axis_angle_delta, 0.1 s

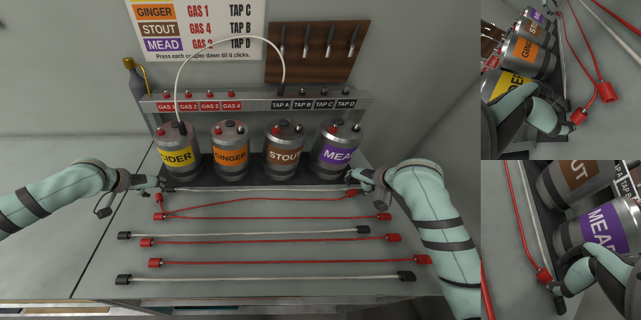R 560 -389 50, 11 -24 -97, 91 42 0, 32, tips 12 17 104, 18 61 105, 4 62 105. L 548 266 51, 23 12 -97, -49 87 -1, 32, tips 12 -17 105, 18 -61 105, 3 -62 105. Base. Head 0 32. Camera 215 -19 532, 70 1 -71, 0 -100 -1

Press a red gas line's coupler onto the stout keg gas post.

right position: 0.2 -0.1 0.0; rotation: -0.03 0.20 0.98 0.9; gripper: 3.1; thumb: 0.0 0.0 0.0; index: 0.0 -0.1 0.0; middle: 0.0 0.0 0.0
left position: 0.1 0.0 0.0; rotation: 0.07 0.12 -0.99 2.6; gripper: 3.2; thumb: 0.0 0.0 0.0; index: 0.0 0.0 0.0; middle: 0.0 0.0 0.0
base: 0.0 0.0 0.0
